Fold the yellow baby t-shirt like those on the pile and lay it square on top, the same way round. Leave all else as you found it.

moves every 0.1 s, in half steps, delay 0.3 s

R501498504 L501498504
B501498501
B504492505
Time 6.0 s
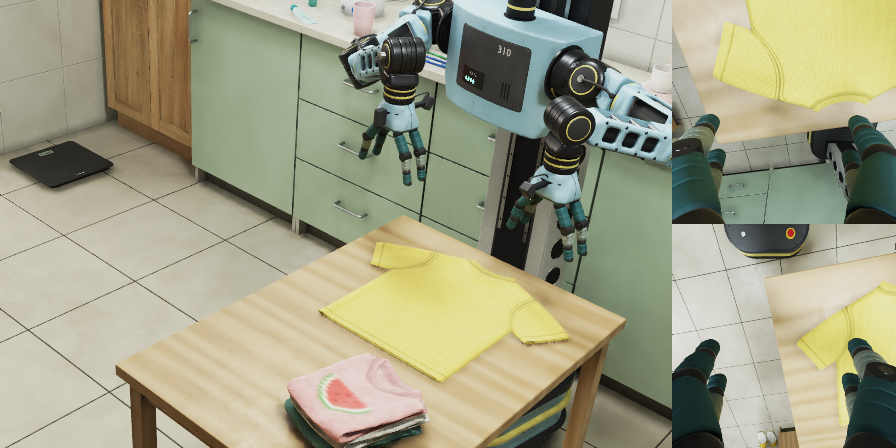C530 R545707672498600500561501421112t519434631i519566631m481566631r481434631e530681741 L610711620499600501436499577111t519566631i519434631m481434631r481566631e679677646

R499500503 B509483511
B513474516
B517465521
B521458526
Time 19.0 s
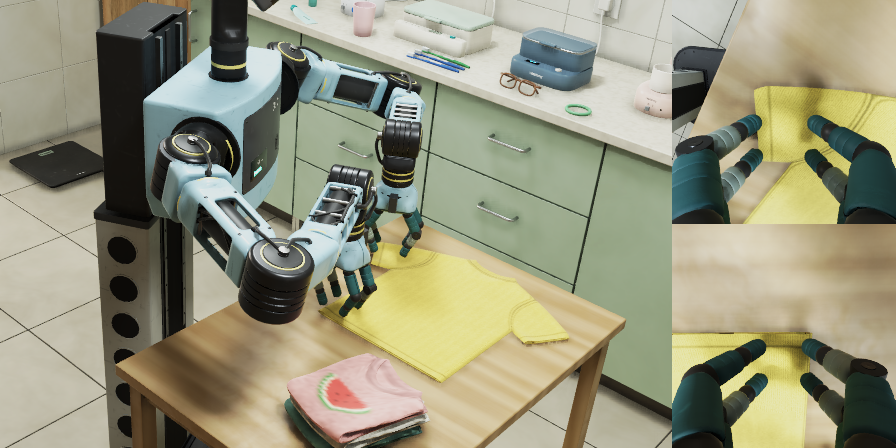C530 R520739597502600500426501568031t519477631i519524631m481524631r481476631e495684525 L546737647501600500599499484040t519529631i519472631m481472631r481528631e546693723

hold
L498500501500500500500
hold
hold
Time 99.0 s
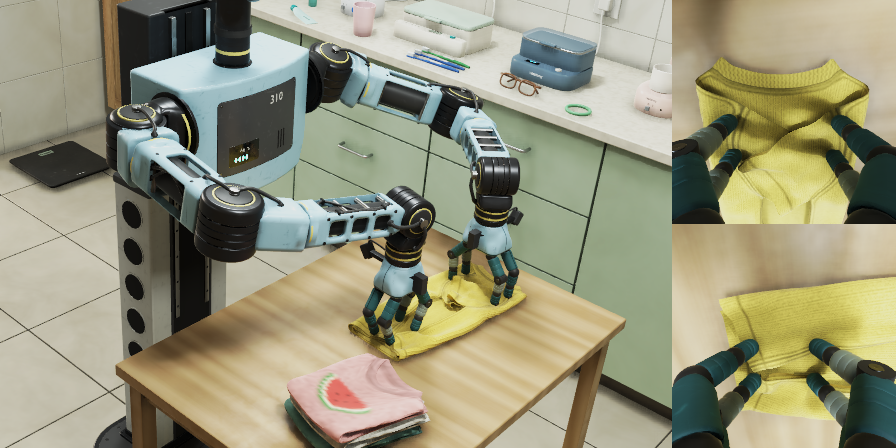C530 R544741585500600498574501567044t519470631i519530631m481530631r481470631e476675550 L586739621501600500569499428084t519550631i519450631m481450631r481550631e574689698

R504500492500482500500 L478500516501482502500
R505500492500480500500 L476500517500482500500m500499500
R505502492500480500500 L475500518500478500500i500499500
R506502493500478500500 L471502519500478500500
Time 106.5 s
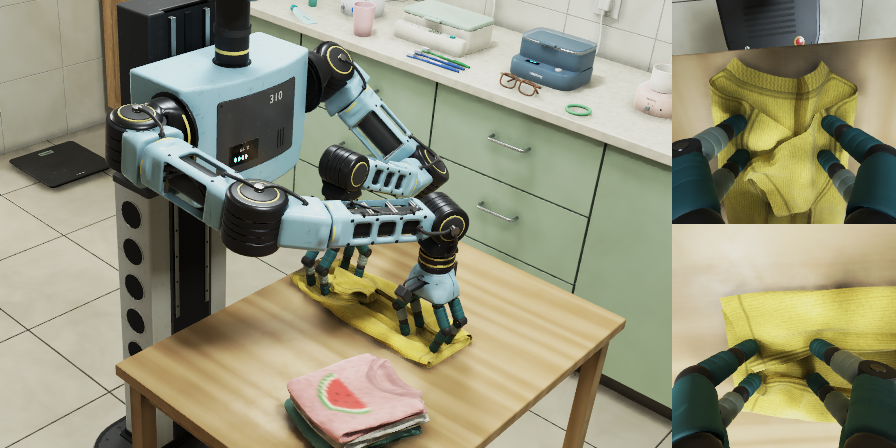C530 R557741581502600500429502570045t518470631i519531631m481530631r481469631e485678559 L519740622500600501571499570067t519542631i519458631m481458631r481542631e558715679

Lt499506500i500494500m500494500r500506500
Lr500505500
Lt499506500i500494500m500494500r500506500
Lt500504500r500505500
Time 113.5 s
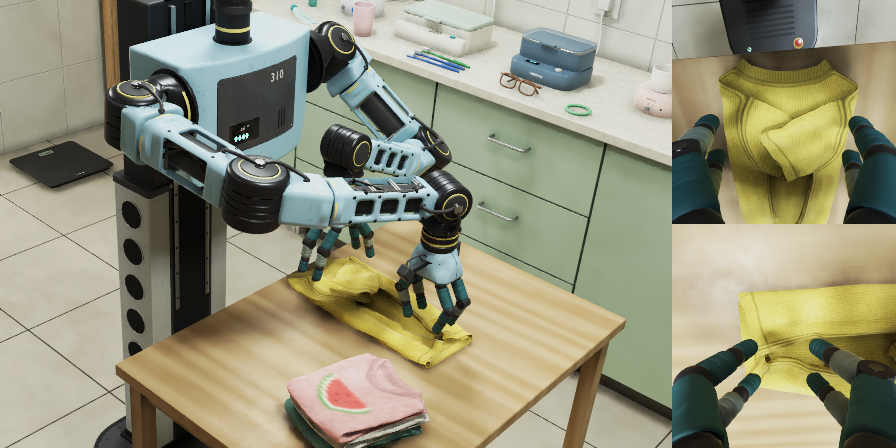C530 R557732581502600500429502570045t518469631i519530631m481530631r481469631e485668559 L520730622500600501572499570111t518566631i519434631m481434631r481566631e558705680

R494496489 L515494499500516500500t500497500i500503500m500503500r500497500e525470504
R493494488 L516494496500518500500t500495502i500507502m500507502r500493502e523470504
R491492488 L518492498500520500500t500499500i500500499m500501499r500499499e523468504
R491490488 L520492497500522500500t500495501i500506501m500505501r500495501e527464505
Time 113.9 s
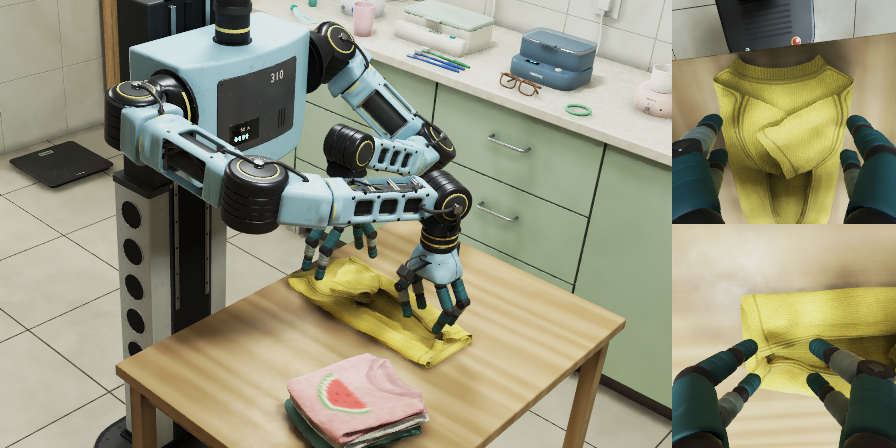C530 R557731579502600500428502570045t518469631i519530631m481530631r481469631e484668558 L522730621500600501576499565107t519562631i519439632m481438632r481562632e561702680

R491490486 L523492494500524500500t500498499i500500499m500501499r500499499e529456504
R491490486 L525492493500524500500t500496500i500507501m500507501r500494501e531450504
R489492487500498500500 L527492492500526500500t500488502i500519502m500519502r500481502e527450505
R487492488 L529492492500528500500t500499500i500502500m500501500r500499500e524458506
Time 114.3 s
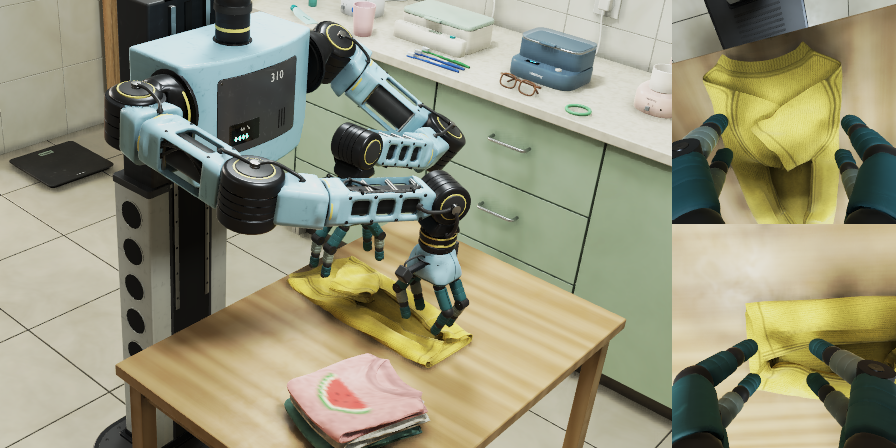C530 R556730577502600500428502570045t518469631i519530631m481530631r481469631e483667556 L525728621500600501583499555099t519558632i519443632m481442632r481558632e565696681

R486492486 L531490491500530500500t500492501i500511501m500511501r500489501e515472505
R487492483 L533490490500532500500t500503498i500493497m500494497r500506497e511478507
R489492483 L534488488500534500500t500496500i500506500m500506500r500494500e513474506
R489492483500498500500 L536490487499534498500t500501499i500495498m500496498r500504498e513472506
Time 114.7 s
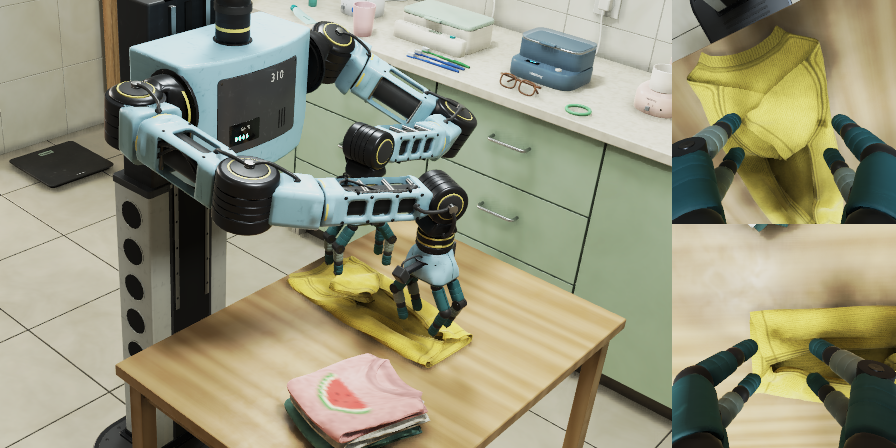C530 R554729575502600500428502569045t518469631i519530631m481530631r481469631e481666554 L530727619500600501591499541084t519552633i519451633m481451633r481550634e569689682

R489492483 L539492486499536498500t500495500i500507500m500507500r500494500
R491492486 L539494486499536498500t500484499i500523498m500523498r500477498
R491494488 L539496484500536500500t500498499i500501499m500501499r500499499
R491496488500498500500 L538498482500536500500t500499499i500500499m500500499r500500499
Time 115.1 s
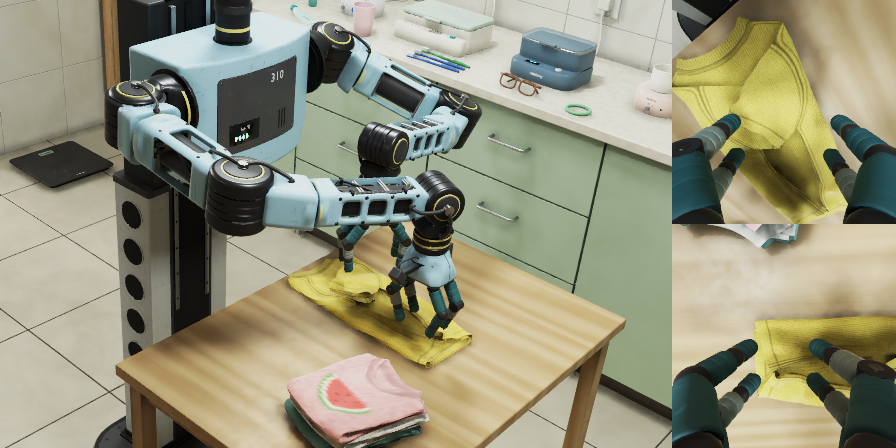C530 R553728571502600500427502569045t518469631i519530631m481530631r481469631e479666553 L537726617501600500598499522081t519550632i519452632m481453632r481548632e571684683

R491496488 L537498480500534500500i500492499m500492499r500508499
R492496490 L537498478499532498500r500503499
R493496492 L536498476497532499500i500500499m500500499
L537498474497530499500t500496500i500507500m500507500r500493500
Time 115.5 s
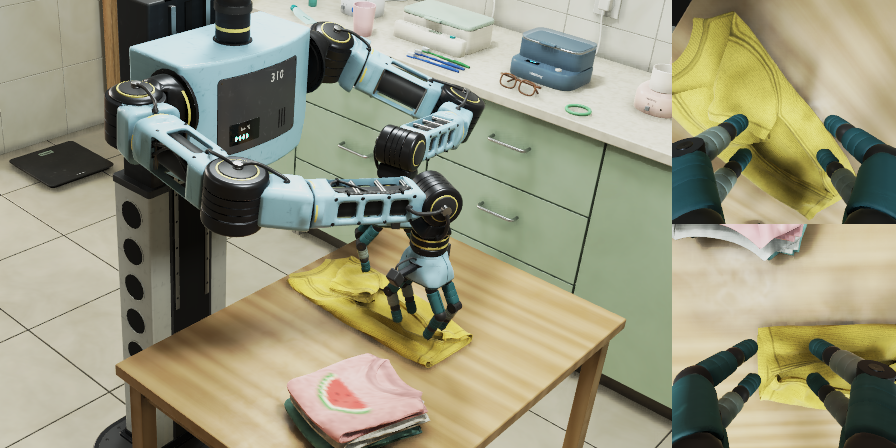C530 R551727569502600500427502568045t518469631i519530631m481530631r481469631e477665551 L544725613500600501600500500069t519544631i519459632m481459632r481542632e572682683

R494498496501498502500t500501500i500498500m500498500r500502500 L538498471499530498500t500495500i500504500m500504500r500496500
R495500498i500499500m500499500r500501500 L540498470499530498500t500491499i500513499m500513499r500487499
R495500498i500499500 L541498472499530498500t500496500i500502500m500502500r500497500
R495500498t500501500 L539498473500528500500t500494500i500509499m500509499r500491499
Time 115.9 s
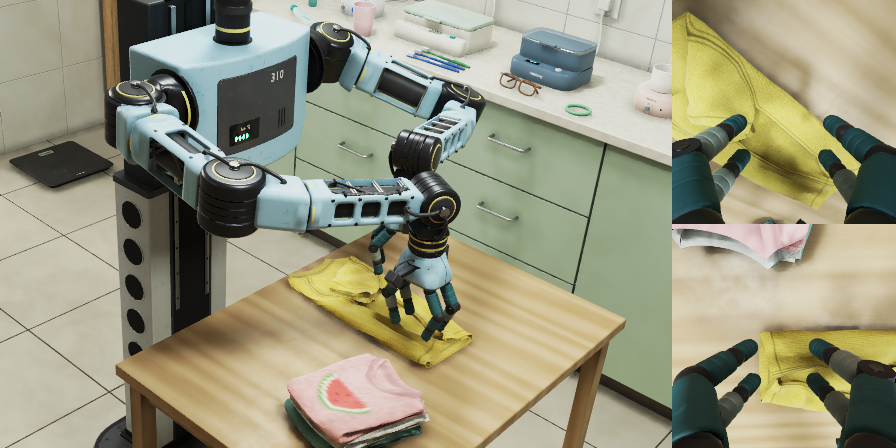C530 R551727568502600500426501568045t518469631i519530631m481530631r481469631e477665551 L550725609500600500598500482063t519541631i519461631m481461631r481540631e572680681

R495498498i500498500m500498500r500502500 L539500473500526500500t500499500i500500501m500500501r500499500
R495498498i500499500m500501500r500501500 L537500474497526499500t500499500i500499500m500499500r500501500
Rt500501500i500498500m500498500r500502500 L535500474497526499500t500499500i500500501m500499500r500499500
R497498499i500501500m500501500r500501500 L533498473497524499500i500499500r500500501
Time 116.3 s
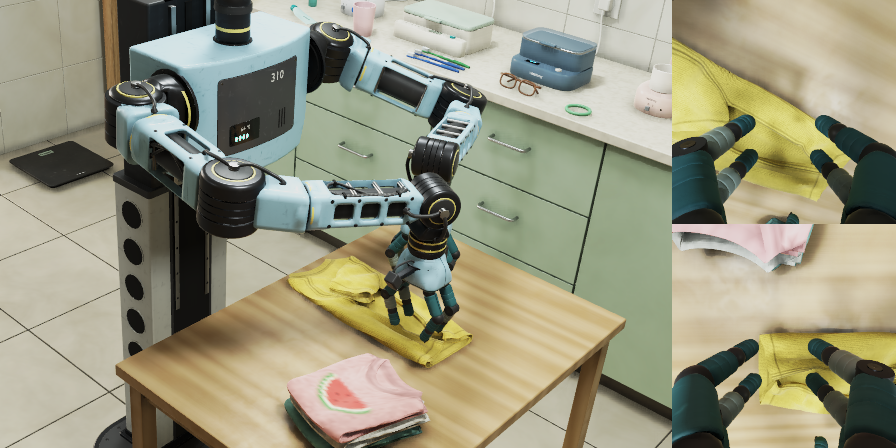C530 R550727567501600500426501567043t518470631i519529631m481529631r481470631e476665550 L557725603500600500594500466049t519534631i519468631m481469631r481532631e572679678

R497498499t500501500i500499500m500498500r500502500 L531498474499524498500t500500501i500501500r500499500
Ri500501500m500501500r500501500 L528500473499522498500t500496500i500507499m500507499r500493499
Rm500501500r500499500 L526500473499520498500i500503500m500503500r500497500
Rm500501500r500499500 L523500477499518498500t500493499i500509499m500509499r500491499
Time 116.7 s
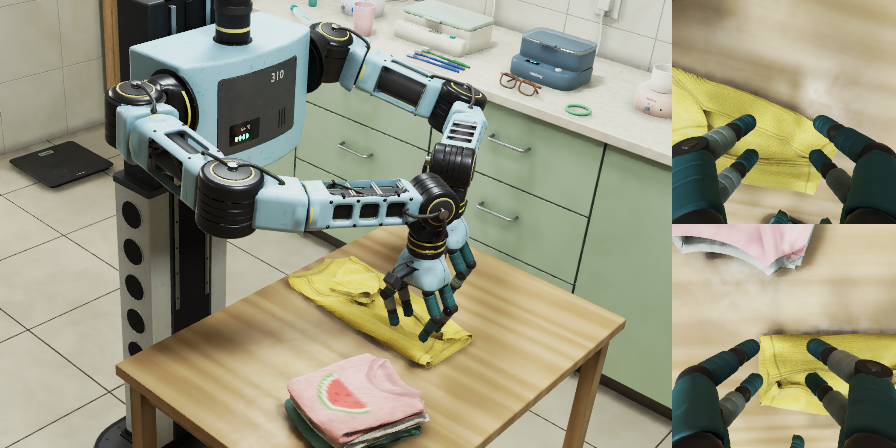C530 R550727567501600500426501567041t518471631i519528631m481528631r481472631e476665550 L564725599500600500588500452050t519534631i519467631m481467631r481533631e572677675

Ri500499500m500499500 L521498477499518498500t500498500i500501500m500500501r500500501
Ri500499500m500499500 L520498480499516498500t500497500i500505500m500505500r500495500
L518496480498514501500t500500501i500498500m500498500r500502500
L517496483498512501500m500499500
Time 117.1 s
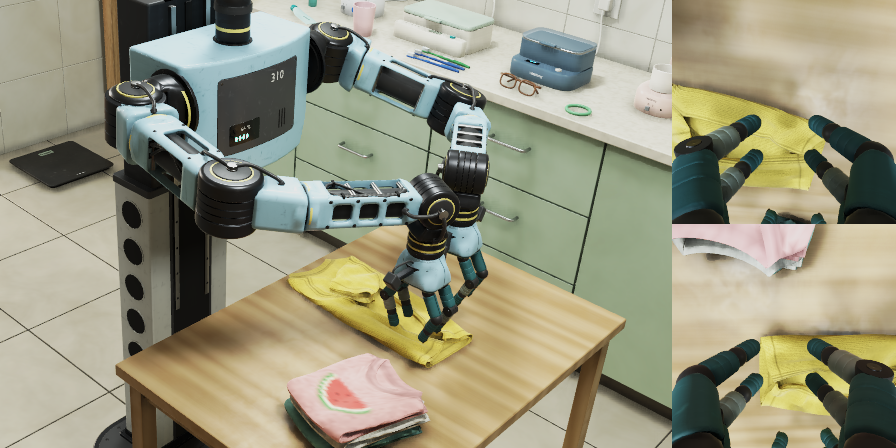C530 R550727567501600500426501567041t518471631i519528631m481529631r481471631e476665550 L569725594501600500581499441038t519528631i519474631m481473631r481527631e570676671

L514496486500510500500t500501500
L507498491499506498500r500501500
hold
L500500500
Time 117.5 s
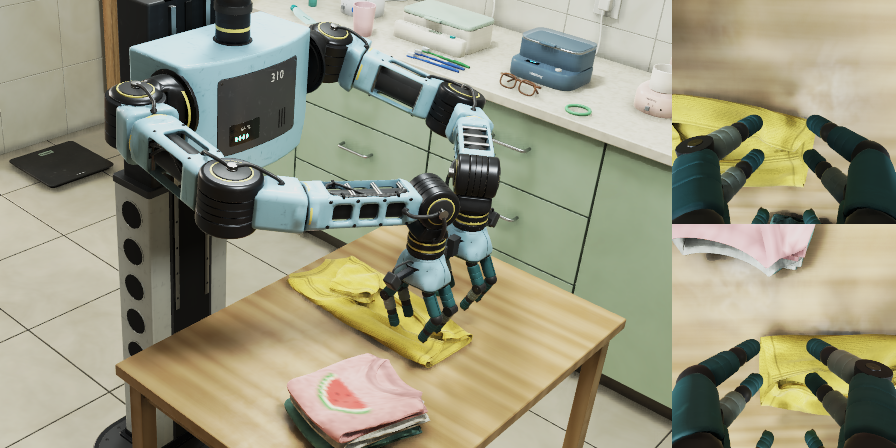C530 R550727567501600500426501567041t518471631i519528631m481528631r481471631e476665550 L572725590500600500576500435040t519528631i519472631m481473631r481528631e569675668

hold
hold
R496504501499502498500t500501500r500501500 L498502501500502500500
R497508503i500498500m500498500r500502500 L497506499t500499500i500501500m500501500r500499500
R496514506500504500500t500501500i500499500m500499500r500501500 L497512499500504500500m500500501
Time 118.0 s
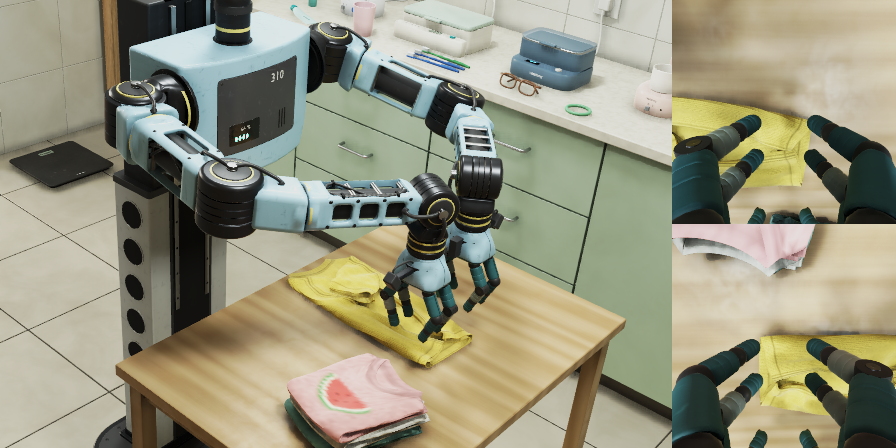C530 R550727567501600500426501567041t518471631i519528631m481528631r481471631e476665550 L572725590501600499576499435040t519528631i519472631m481473631r481528631e569675667

R496518506500504500500t500501500i500498500m500498500r500502500 L497516499m500501500
R496522506500506500500i500499500m500499500r500501500 L497520499500504500500t500496499i500506499m500506499r500494499
R496522508t500501500i500498500m500498500r500502500 L496520499500506500500t500499500i500501500m500501500r500499500
R496524508500506500500t500501500i500500499m500499500r500501500 L495522498t500496499i500505499m500506499r500495499
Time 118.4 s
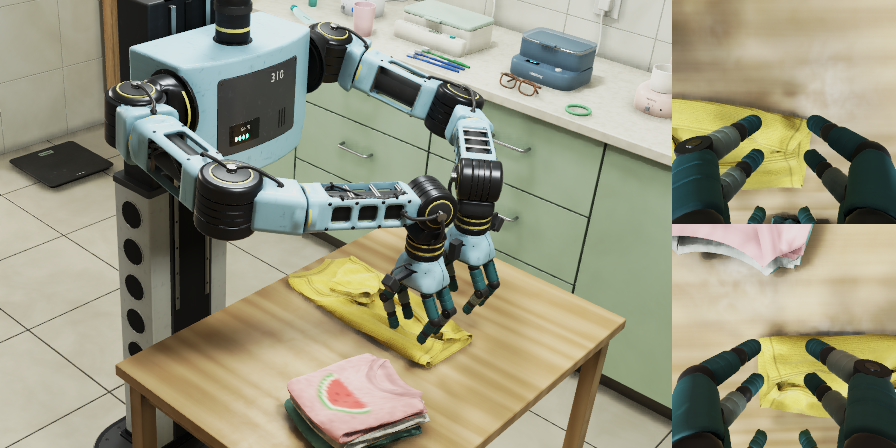C530 R550729567502600500427501568038t518472631i519527631m481527631r481473631e476666550 L572727590501600499575499434039t519528631i519472631m481473631r481527631e569676667

R496524508500506500500t500501500i500498500m500498500r500502500 L495522498500506500500t500500501i500499501m500498501r500501501
R496524506500506500500i500501500m500501500r500501500 L495524498500506500500
R495522504m500501500r500499500 L496522501
R497522503499504498500i500501500m500501500r500499500 L496522501t500501500
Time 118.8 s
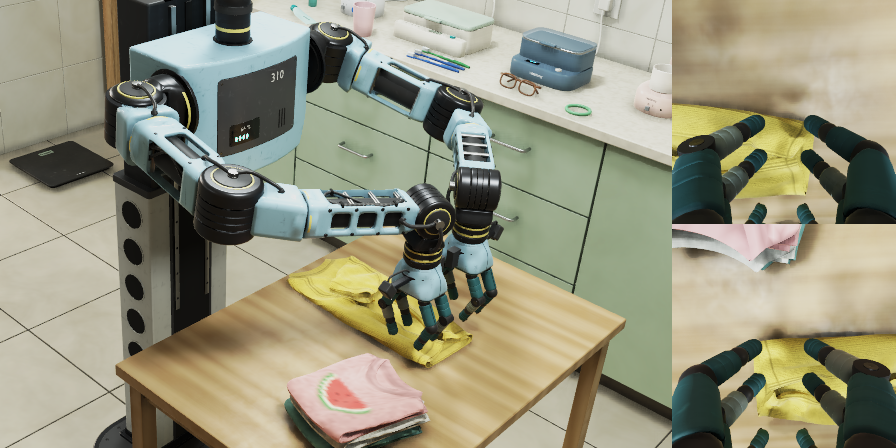C530 R549733568502600500429501571036t518473631i519526631m481525631r481474631e476668550 L572731589500600500573499431032t519524631i519476630m481477631r481524630e568677666

R496520501 L496520501r500501500
R498516501 L496518501
R497514499500500500500 L499516503
R498512501 L499514503
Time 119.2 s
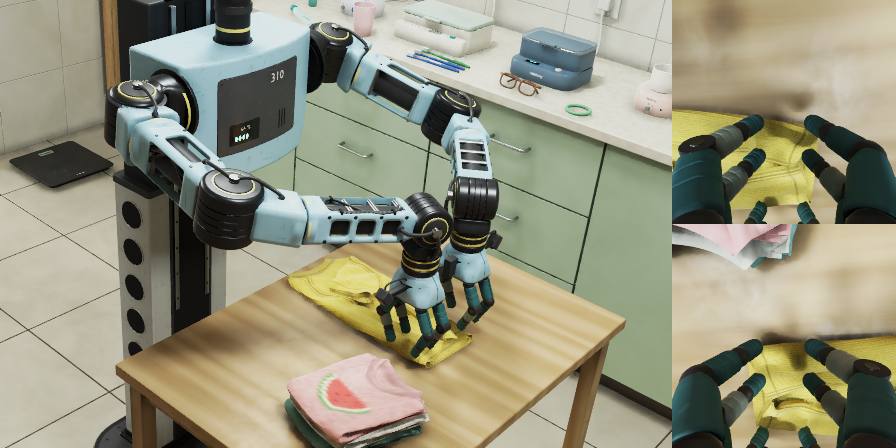C530 R549737569502600500431502572036t518474631i519526631m481526631r481474631e476670551 L571735589500600500571500430035t519526631i519474631m481474631r481526631e568679666

R498510501 L499510503
L499506503
hold
hold
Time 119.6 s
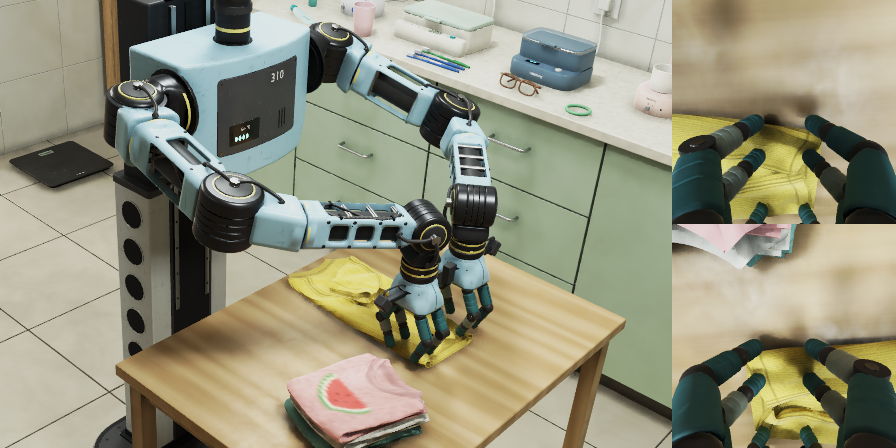C530 R549739569502600500431501572036t518474631i519526631m481526631r481474631e476671551 L571738589500600500571500430036t519526631i519474631m481474631r481526631e567680666

hold
R498500501
R498502501 L498500501
R498504501 L498502501
R499504503 L498504501
R499506503 L499506503
R498506501 L499506503
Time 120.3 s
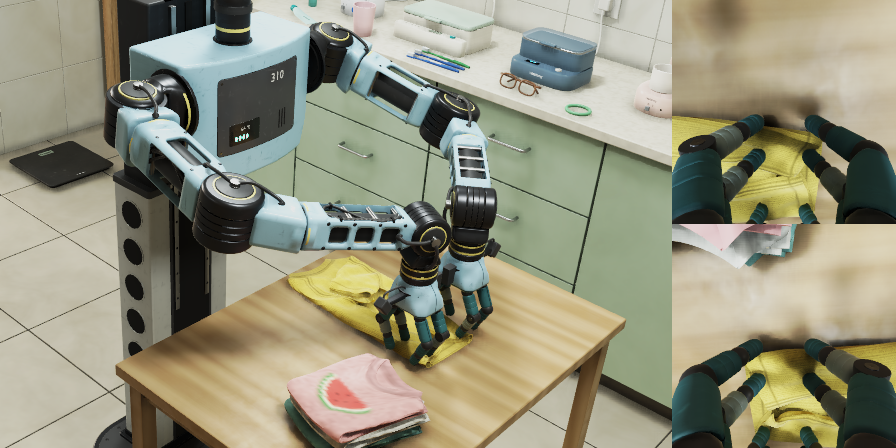C530 R549740569502600500431501572036t518474631i519526631m481526631r481474631e476672551 L571738589500600500571500430036t519526631i519474631m481474631r481526631e567680666

R498506501 L499506503
R498506501 L498506501
R498506501 L498506501
R498506501
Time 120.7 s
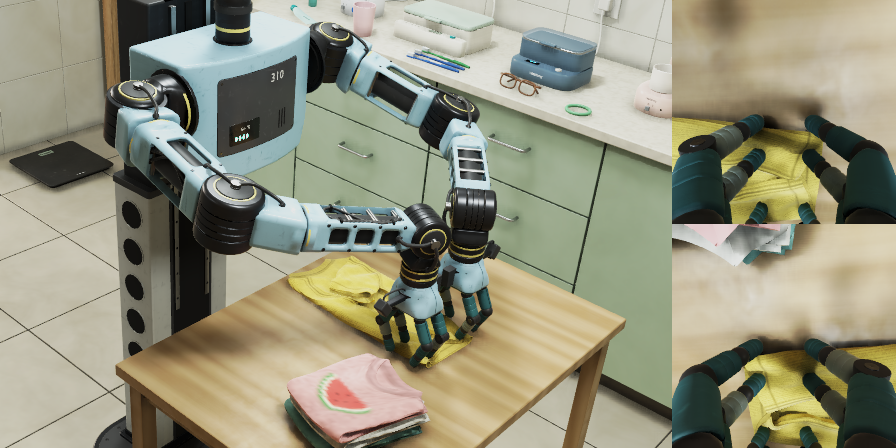C530 R549741569502600500431501572036t518474631i519526631m481526631r481474631e476672551 L571739589500600500571500430036t519526631i519474631m481474631r481526631e567680666

hold
Rr500501500 Lm500500499
L499506503t500499500i500502500m500502500r500499500
Rt500505499i500493499m500493499r500507499 Lt500495499i500507499m500507499r500493499
